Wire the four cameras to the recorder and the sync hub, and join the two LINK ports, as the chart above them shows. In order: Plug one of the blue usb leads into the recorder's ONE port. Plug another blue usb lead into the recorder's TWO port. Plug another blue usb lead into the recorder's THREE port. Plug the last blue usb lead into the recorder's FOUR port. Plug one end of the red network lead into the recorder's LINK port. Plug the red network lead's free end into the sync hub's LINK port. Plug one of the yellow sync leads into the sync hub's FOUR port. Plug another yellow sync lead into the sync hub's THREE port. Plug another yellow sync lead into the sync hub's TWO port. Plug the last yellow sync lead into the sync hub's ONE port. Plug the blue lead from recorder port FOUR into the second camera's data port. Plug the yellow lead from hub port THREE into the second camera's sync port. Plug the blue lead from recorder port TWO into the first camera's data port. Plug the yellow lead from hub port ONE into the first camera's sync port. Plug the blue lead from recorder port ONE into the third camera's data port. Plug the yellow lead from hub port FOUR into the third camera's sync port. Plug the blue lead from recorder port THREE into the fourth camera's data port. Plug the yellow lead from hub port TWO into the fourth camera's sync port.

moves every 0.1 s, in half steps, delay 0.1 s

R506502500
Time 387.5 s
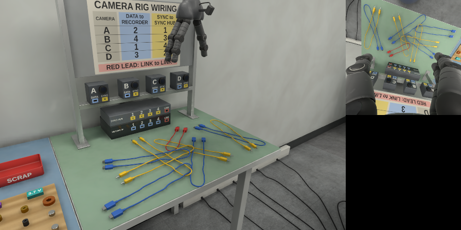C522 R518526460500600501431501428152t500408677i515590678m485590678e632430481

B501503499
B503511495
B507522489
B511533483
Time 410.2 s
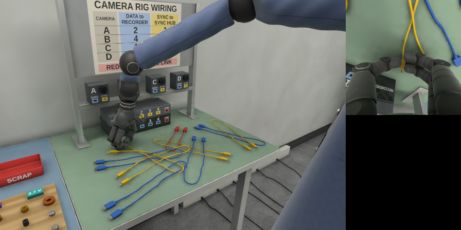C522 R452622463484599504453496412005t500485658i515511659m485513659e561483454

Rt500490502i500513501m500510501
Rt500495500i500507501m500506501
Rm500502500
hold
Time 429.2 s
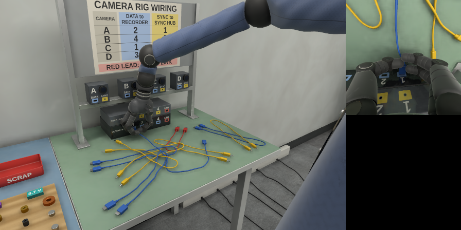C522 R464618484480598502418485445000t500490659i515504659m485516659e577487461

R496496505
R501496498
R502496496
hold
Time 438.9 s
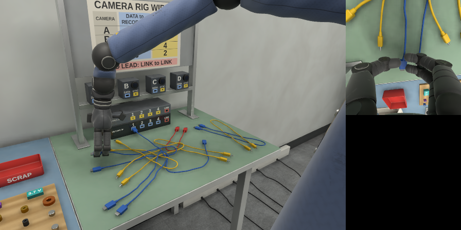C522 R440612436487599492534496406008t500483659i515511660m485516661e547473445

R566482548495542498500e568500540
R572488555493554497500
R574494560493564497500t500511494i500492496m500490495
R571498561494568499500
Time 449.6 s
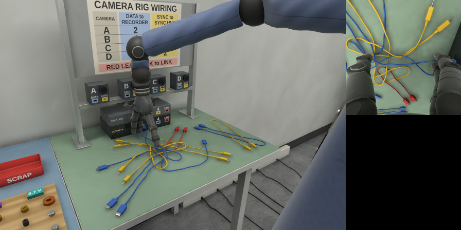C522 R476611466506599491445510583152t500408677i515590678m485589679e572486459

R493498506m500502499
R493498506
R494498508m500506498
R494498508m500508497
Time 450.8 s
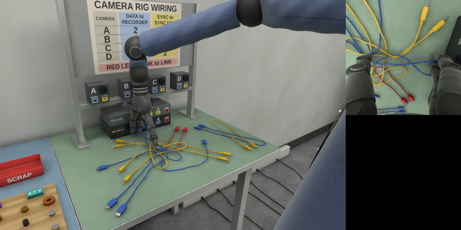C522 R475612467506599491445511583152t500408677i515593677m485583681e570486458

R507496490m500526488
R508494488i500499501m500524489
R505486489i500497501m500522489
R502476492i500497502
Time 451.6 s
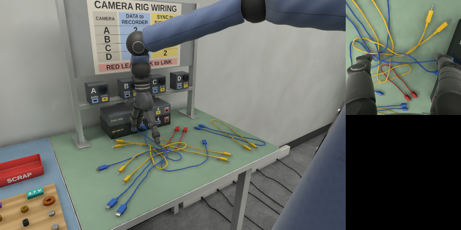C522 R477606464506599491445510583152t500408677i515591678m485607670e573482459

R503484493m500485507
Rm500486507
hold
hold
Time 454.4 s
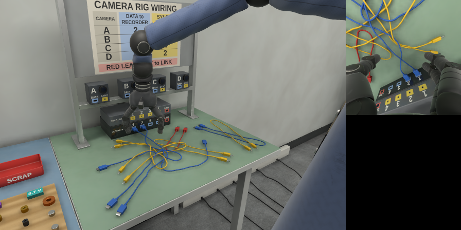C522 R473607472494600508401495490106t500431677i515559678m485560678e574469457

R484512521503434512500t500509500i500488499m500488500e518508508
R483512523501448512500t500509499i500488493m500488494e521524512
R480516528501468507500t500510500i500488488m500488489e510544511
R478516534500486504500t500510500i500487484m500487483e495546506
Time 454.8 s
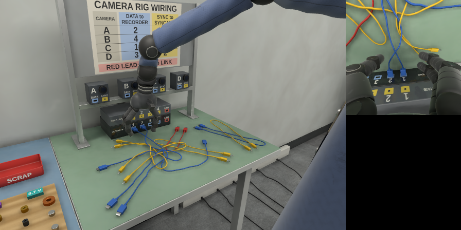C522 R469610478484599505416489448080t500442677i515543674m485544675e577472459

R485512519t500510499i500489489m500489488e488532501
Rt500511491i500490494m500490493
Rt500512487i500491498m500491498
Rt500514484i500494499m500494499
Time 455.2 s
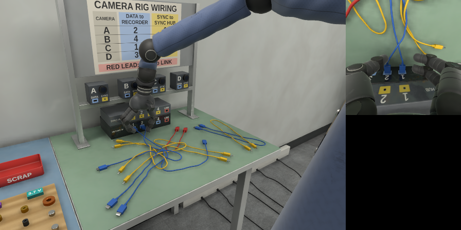C522 R467613482483598504417488445054t500453672i515529660m485530660e576476459

Rt500513492i500499500m500499500
Rt500507500i500497499m500497499
Rt500499503i500499500m500499500
Rt500506498i500494498m500494498
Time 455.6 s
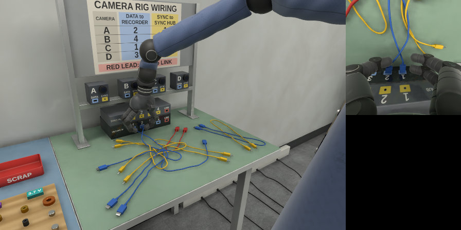C522 R467613482482598504417487445041t500462663i515525660m485526660e577476459

Rt500503495i500500501m500499500
Rt500513494i500501501
Rt500507494i500497499m500497499
Rt500512493i500491496m500492497
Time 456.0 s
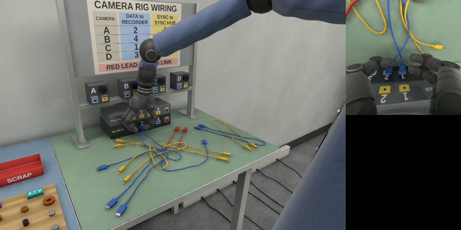C522 R466613482482598504417487445036t500464662i515523660m485523659e577476459

Rt500515492i500487494m500488495
Rt500503500i500503502m500503502
Rt500501502i500509503m500508503
Ri500510504
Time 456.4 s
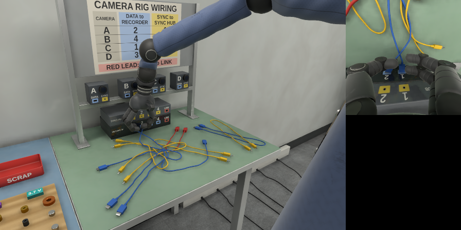C522 R466612481482598504418487445019t500475657i515517658m485517658e576475459

hold
Rm500502501
hold
R503494499
R505488502
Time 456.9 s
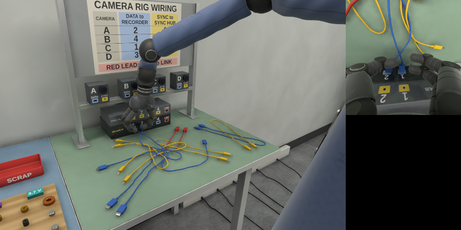C522 R466612481483598504417488445027t500475658i515524660m485524660e576475459

R513486510
R520490518
R525498522
R526506525
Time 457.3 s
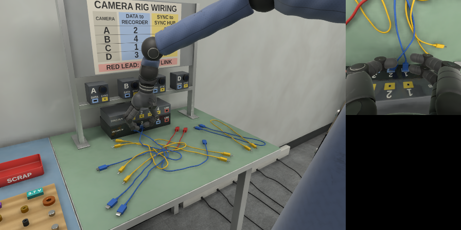C522 R470611485483598504417488445027t500475658i515524660m485524660e580475460

R518508517
hold
hold
hold
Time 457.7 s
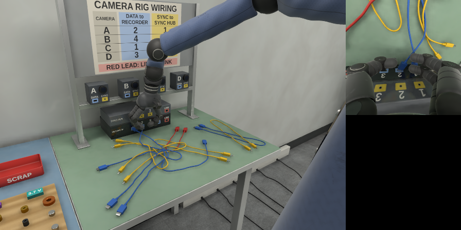C522 R473612488482598504417487445027t500475658i515524660m485524660e582476461

hold
R492496503499500502500
R484496510497500503500
R483500512
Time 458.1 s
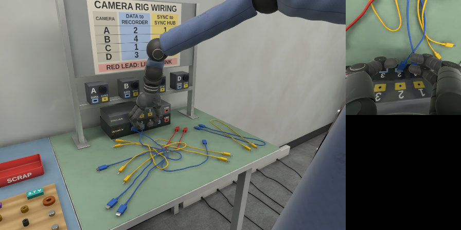C522 R472612489482598503418486445027t500475658i515524660m485524660e582476461

R487504509
R492508503
R496508498e492510498
R499508497e492510498
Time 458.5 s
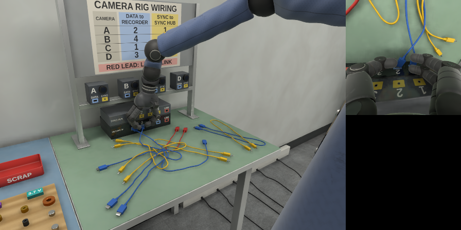C522 R469614491481598502418486445027t500475658i515524660m485524660e579478461

R501506498e494512499
R501504498e496512500
Re494508499
hold
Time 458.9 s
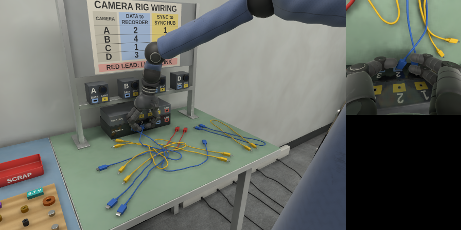C522 R469616491481598502418486445027t500475658i515524660m485524660e579479461

hold
Rt500505500i500495500m500495500
hold
Rt500505500i500495500m500495500
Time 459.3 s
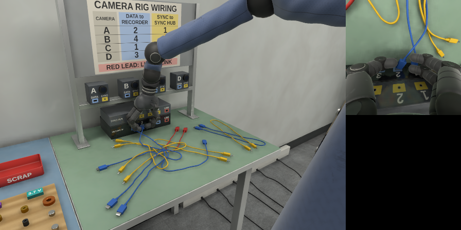C522 R469616491481598502418486445025t500476658i515523660m485523660e579479461

Rt500498500i500495500m500495500
Rt500498500i500495500m500495500
Ri500494500m500495500
Ri500495500m500495500
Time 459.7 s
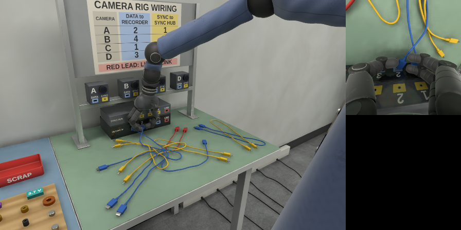C522 R469616491481598502418486445017t500476659i515517660m485516660e579479461

Ri500494500m500495500
Ri500494500m500495500
Ri500494499m500495500
Ri500493499m500495500
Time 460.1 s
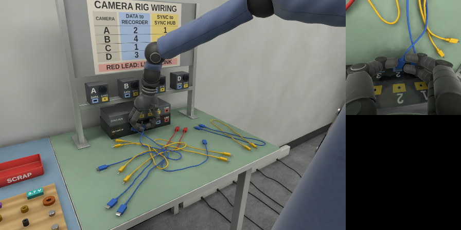C522 R469616491481598502418486445013t500476659i515511661m485510660e579479461

Ri500493499m500495500
Ri500494499m500500499
Rt500507498i500498498m500498498
Rt500509497i500497497m500496497
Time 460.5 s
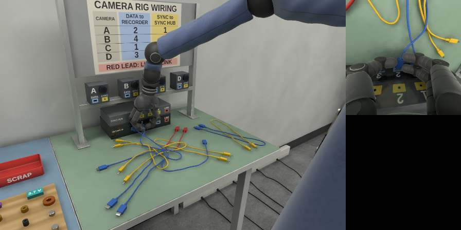C522 R469616491481598502418486445010t500474660i515506661m485508661e579479461

Rt500510497
hold
R499498497
R501498498
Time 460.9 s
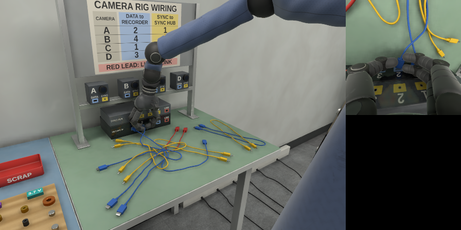C522 R470616491481598502417486445010t500476661i515508661m485509661e579479461

R503498499
hold
R503498499
hold
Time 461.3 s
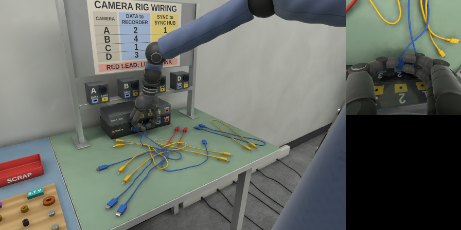C522 R470616491481598502418486445009t500477660i515507661m485509661e580479461

R502498501
R502498501
R504498500
R504498500
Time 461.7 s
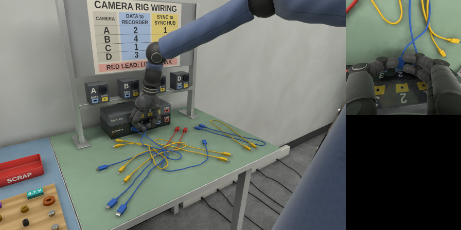C522 R471616492481598502418486445008t500478660i515507661m485510662e580479461

Ri500496498
R504498502m500492497
Rm500492496
R504498502
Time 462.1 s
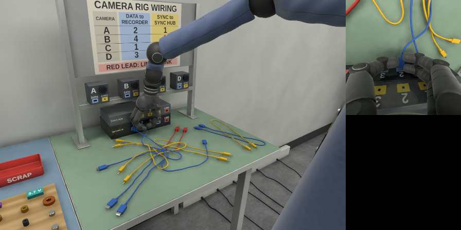C522 R471616492481598502418485445008t500479660i515507660m485511662e580479461

R504498500
R504498500
hold
hold
hold
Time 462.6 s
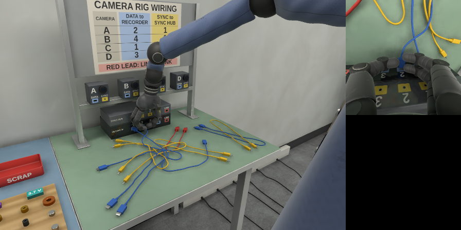C522 R472616492481598502418485445008t500479660i515507661m485512663e581479461

R502498501t500506497i500495498m500489494
R499496502t500507497
R498496504
R496496505i500495497
R496498505
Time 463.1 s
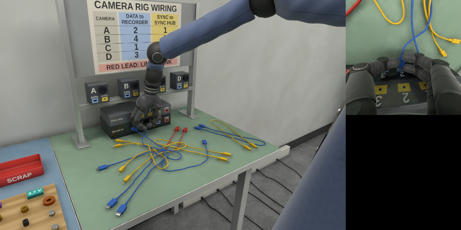C522 R471616492481598502418485445006t500480660i515505660m485512663e580479461

R496498505
hold
hold
Rt500505497m500488493
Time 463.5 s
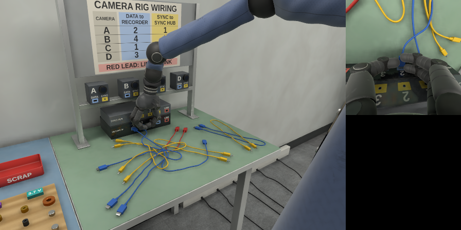C522 R471616493481598502418486445004t500480660i515502658m485512663e580479461

hold
Rt500504498m500491495
R500496500t500501499m500497498
R501496498t500499500i500501500m500501500
Rt500498500i500503500m500502500
Rt500496500i500504500m500504500
R501496498t500495500i500505500m500505500
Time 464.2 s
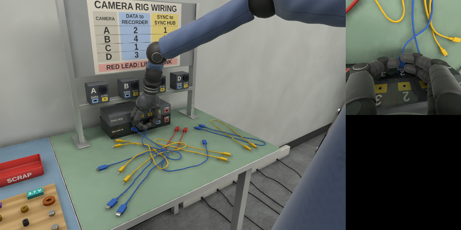C522 R471616493481598502418486445007t500479660i515504658m485513663e580479461

Rt500494499i500516501m500512498
Rt500498499
Rt500502499i500512501m500509497
R502498496i500505501
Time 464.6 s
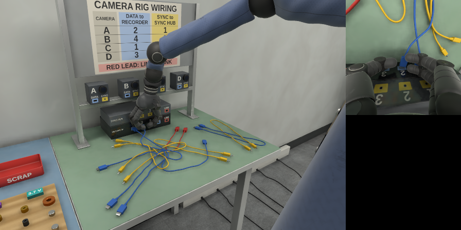C522 R471616493481598502418486445024t500474659i515518659m485523661e580479461

Rt500503500m500502498
R502498495i500501501m500497500
R504498491m500496501
R505498489m500496501
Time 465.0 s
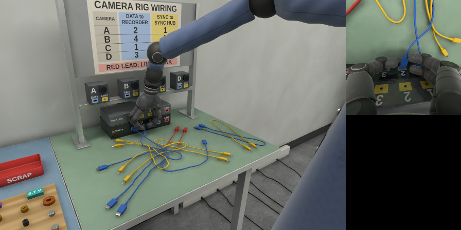C522 R472616493481598502418486445023t500477659i515521660m485525659e581479461

R504498491
hold
hold
hold
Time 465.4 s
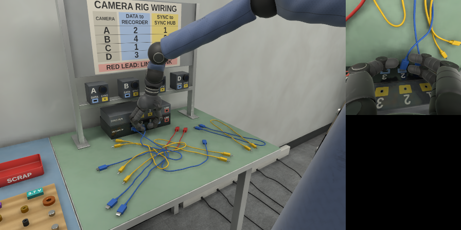C522 R473616491481598502418486445022t500477659i515521660m485522660e582479462

R500498496t500502500i500498500m500498500
R498498495t500504500i500495500m500495500
Rt500504500
Rt500504500i500495500m500495500
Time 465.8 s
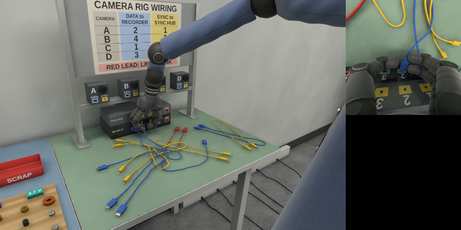C522 R472616491481598502418486445016t500480659i515518660m485519660e582479461

Rt500503500i500495500m500495500
Rt500503500i500495500m500495500
Rt500504500i500495500m500501500
R501498498t500499499i500495500
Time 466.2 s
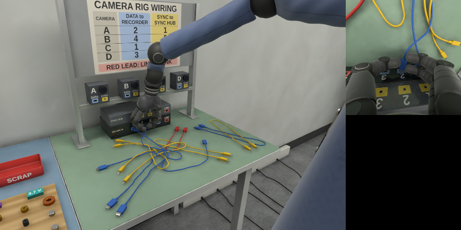C522 R472616491481598502418486445009t500483659i515512660m485516661e582479461

Rt500500499i500499500m500498499
R501496498t500506496i500495497m500493497
R501496498t500509496i500495496m500492497
hold
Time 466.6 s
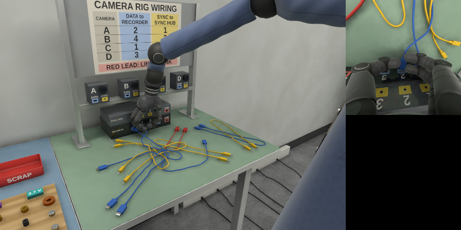C522 R473616491481598502418486445007t500483659i515509659m485516660e582479462

Rt500509495i500496498m500491496
Rt500509495m500489495
Rt500510494i500497499m500488494
Rm500487494
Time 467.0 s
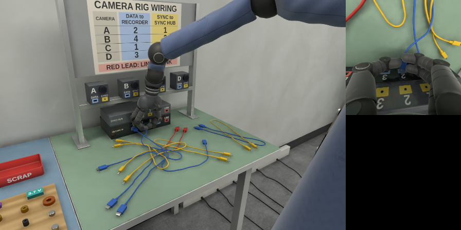C522 R473616491481598502418486445004t500484659i515505657m485517661e582479462

hold
Rt500511493i500498499m500486493
hold
Rt500512493i500498499m500485492
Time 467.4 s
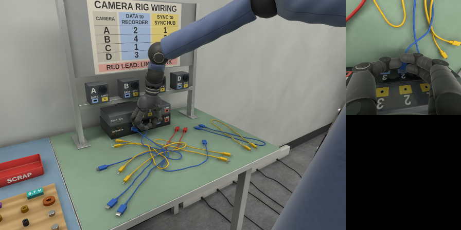C522 R473616491481598502418486445002t500485659i515502656m485517662e582479462

hold
R497496501t500513493i500498500m500483492
R497496503
R496496505t500514491i500498499m500482490
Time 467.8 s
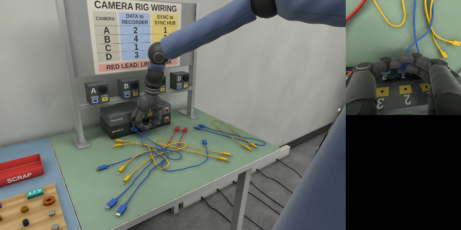C522 R473616492481598502418486445001t500486659i515501656m485518663e582479462

R495498506t500514492i500497499m500480489
R494498508
R491498509t500514491i500497498m500479488
R492498507
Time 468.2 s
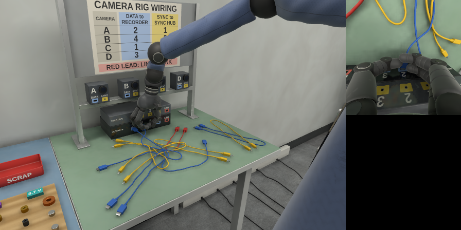C522 R472616493481598502418486445000t500487659i515500656m485518663e581480461

R493498506t500515491i500496498m500477487
R494498504
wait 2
R498496499t500508496i500498499m500488494
R499496497t500500499i500500499m500499500
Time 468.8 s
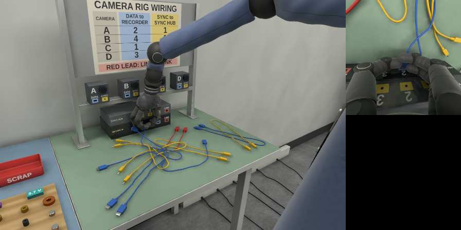C522 R472616493481598502418486445000t500487659i515499656m485518663e581480461

Rt500498500i500502500m500501500
Rt500497500i500503500m500503500
R497496497t500496500i500504500m500505500
Rt500493500i500513502m500509499
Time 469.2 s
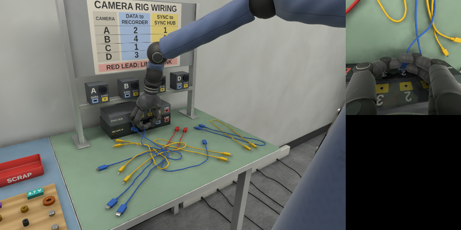C522 R472616493481598502418486445003t500484659i515502656m485519663e581480461

R498496495t500493500i500517503m500510498
R496498494i500515503m500508497
R496498494i500510503
R499498493m500502498e490504498
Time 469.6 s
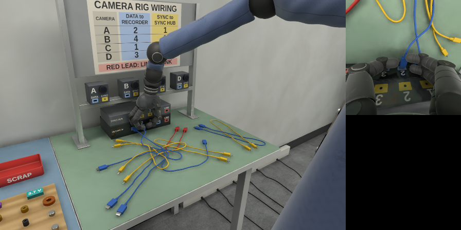C522 R471616493481598502418486445023t500477659i515518659m485528660e580480461

R502498490m500499500e498502499
R503498488m500495500e500504500
R504502491m500493501e496510500
R501502494e496512500
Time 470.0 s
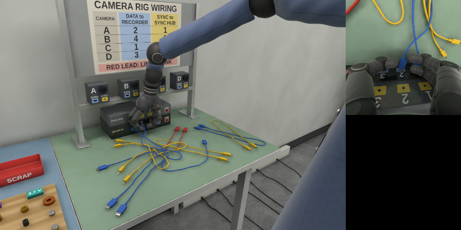C522 R471616491481598502418486445025t500476659i515521660m485526660e581479461

R500502496e494510499
R501500498
Rm500499500
hold
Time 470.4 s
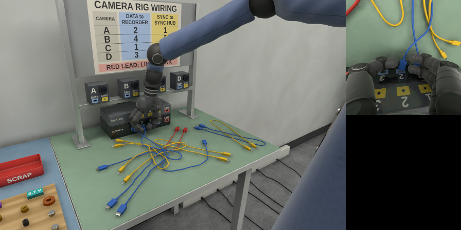C522 R472617491481598502418486445022t500477659i515521660m485522660e581479461

hold
R501500498
R503502499
R503502499
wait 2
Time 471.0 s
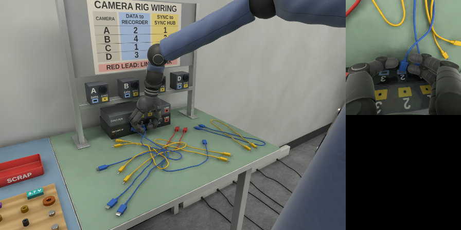C522 R472618492481598502418485445022t500477659i515521660m485522660e581480461

hold
R501500498t500505500i500495500m500495500
hold
Rt500505500i500495500m500499500
Rt500504500i500495500m500502500
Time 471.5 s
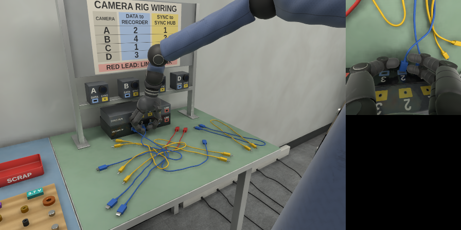C522 R472618492481598502418485445015t500481659i515517660m485519660e581480461

Ri500495500m500502500
Rt500503500i500495500
Rt500498499i500494499
Ri500494499
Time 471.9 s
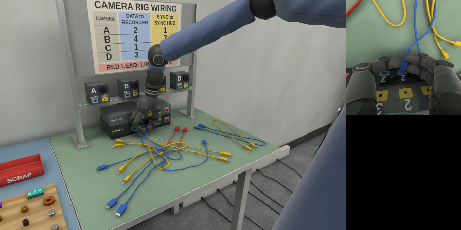C522 R472618492481598502418485445011t500483659i515514661m485520660e581480461

Rt500503498i500497498m500498500
Rt500511495i500493495m500493497
Rt500516491i500489493m500489495
Rt500516490i500487492m500488494
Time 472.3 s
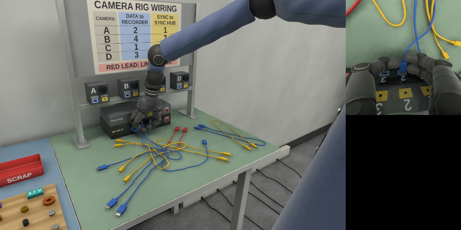C522 R472618492481598502418485445008t500484658i515511660m485518659e581480461

Rt500515491
Rt500515491
R499494497
R501494498i500488494
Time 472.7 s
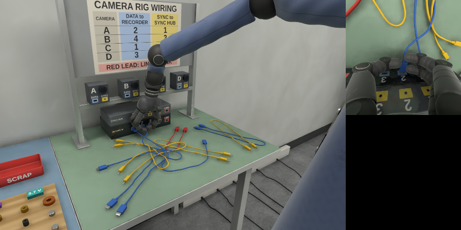C522 R472618492481598502418485445007t500485658i515511659m485517659e581480461

R501494498
hold
R499494497
hold
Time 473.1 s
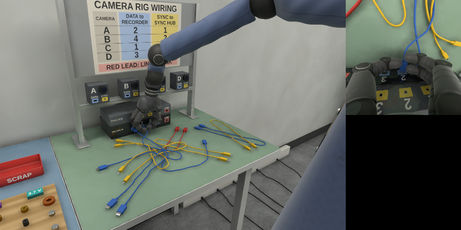C522 R472618492481598502418485445007t500485658i515511659m485517659e581480461

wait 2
R500496500
hold
R498496504
R497496507
R496494509
